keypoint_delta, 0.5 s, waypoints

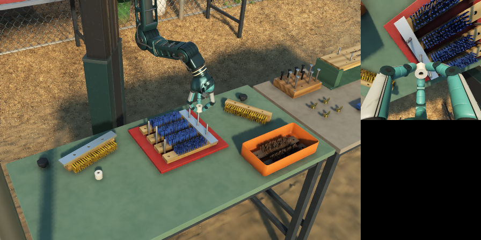R 114 908 1276, -2 100 1, -88 -2 47, 24, tips 0 -20 151, 18 10 151, -18 10 151. Base. Camera 1044, 2 61 79, 100 -4 0

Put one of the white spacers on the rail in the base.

R500509499488500508514501493t500503499i496497498m504497498 B500500500
